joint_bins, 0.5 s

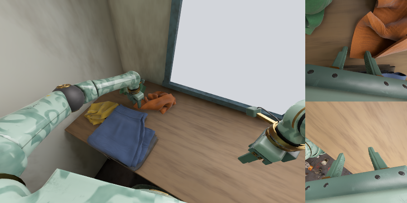R joints 77 73 -79 140 116 -109 55, 314 -276 980, 0 0 -100, 73 -68 0, 60. L joints 69 24 -81 57 97 -89 27, 570 216 803, 0 0 -100, -53 -85 0, 43. Torso joints 349. Base. Head 12 50. Camera 138 16 1381, 63 13 -77, 21 -98 0

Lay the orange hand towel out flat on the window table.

128 128 128 128 128 128 128 139 126 126 128 123 126 131 125 99 128 128 128 128 128 128
